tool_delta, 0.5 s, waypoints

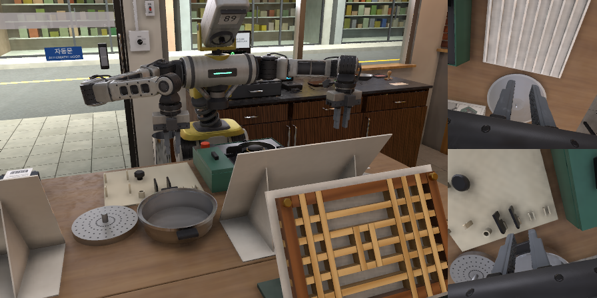R -166 420 1081, 0 100 0, 98 0 18, 20. L 410 390 1236, 0 100 1, 95 0 30, 24. Base. Camera 564, 0 36 93, 100 1 0

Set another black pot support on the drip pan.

R490480551500500485500 L500500500
